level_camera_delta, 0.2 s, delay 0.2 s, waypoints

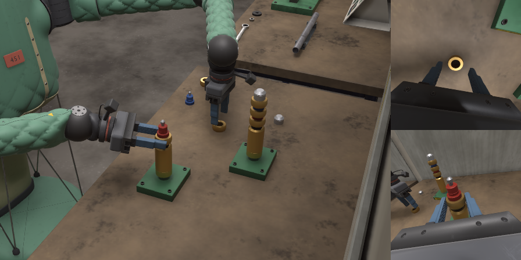R -70 770 1077, 98 18 -2, -2 0 -100, 42. L 85 863 1331, 0 100 0, -43 0 -90, 62. Camera 914, 1 57 82, 100 -2 0

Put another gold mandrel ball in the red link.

R501506499500501501490 L500506501500501500500
